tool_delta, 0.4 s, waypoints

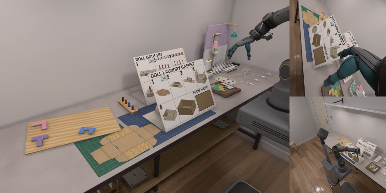R 505 323 1072, 0 100 0, -97 0 24, 81, tips 13 -9 104, 17 87 105, 3 88 105. Base. Camera 636, 1 46 89, 100 -1 0

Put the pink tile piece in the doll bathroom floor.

R501501500500500501500t500500500m500500500 B524569499
